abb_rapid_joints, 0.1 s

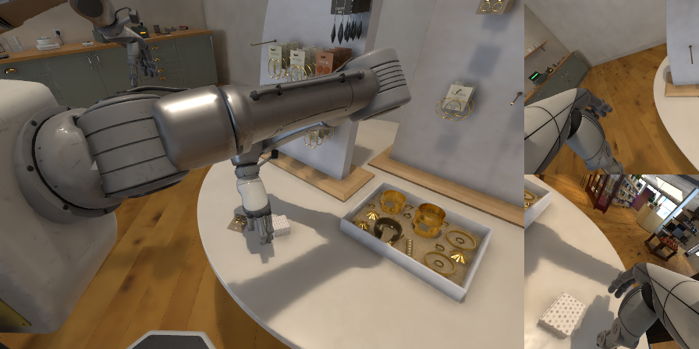R joints 65 78 -98 118 -83 84 34, 306 -359 63, 0 0 -100, -96 -27 0, 69, tips 12 9 134, 25 94 136, 7 94 136, -11 43 72. L joints 96 39 -59 97 -112 97 -107, 597 -14 392, 0 0 -100, -100 0 0, 104, tips 9 10 133, 25 -112 135, 6 -113 135, -11 -113 131. Torso joints 680. Camera -167 -401 584, 81 6 -59, 4 -100 -4
T_ROB_R: MoveAbsJ [64.9,78.0,-98.2,118.3,-82.9,84.4,34.1], vmax, fine, tool0;
T_ROB_R: g_MoveTo 68.9;
T_ROB_R: Set_thumb [11.7,8.7,134.2];
T_ROB_R: Set_index [25.4,94.0,135.8];
T_ROB_R: Set_middle [7.0,93.6,135.6];
T_ROB_R: Set_ring [-10.6,43.5,71.7];
T_ROB_L: MoveAbsJ [96.4,39.2,-58.7,96.5,-112.4,96.9,-106.7], vmax, fine, tool0;
T_ROB_L: g_MoveTo 103.7;
T_ROB_L: Set_thumb [8.8,9.9,133.1];
T_ROB_L: Set_index [24.9,-112.5,134.8];
T_ROB_L: Set_middle [6.5,-112.6,135.3];
T_ROB_L: Set_ring [-11.4,-113.2,131.3];
Set_torso [680.1];

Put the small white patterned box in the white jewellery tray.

T_ROB_R: MoveAbsJ [64.8,78.8,-98.0,114.2,-83.1,85.6,28.4], vmax, fine, tool0;
T_ROB_R: g_MoveTo 69.0;
T_ROB_R: Set_thumb [11.8,8.4,134.2];
T_ROB_R: Set_index [25.4,94.2,135.8];
T_ROB_R: Set_middle [7.0,93.8,135.6];
T_ROB_R: Set_ring [-10.6,43.5,71.1];
